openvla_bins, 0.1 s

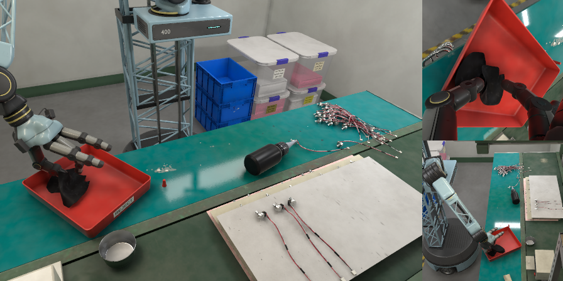R -398 81 812, 37 75 55, 93 -27 -26, 31, tips 0 -28 176, 30 125 156, 0 26 178, -30 120 161. Camera 633, 6 -79 -61

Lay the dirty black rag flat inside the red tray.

128 126 126 128 128 128 52 128 128 128 128 128 128 128 128 128 128 129 127
